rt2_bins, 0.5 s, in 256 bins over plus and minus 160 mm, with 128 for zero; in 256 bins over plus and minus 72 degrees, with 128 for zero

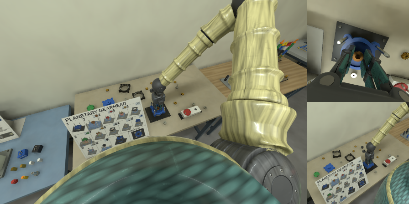R 555 -234 73, 0 0 -100, -2 -100 0, 26. Base. Head -21 53. Camera 119 -28 789, 55 -22 -80, -37 -93 0

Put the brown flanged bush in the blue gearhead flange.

0 128 128 123 128 128 128 254 128 128 128 128 128
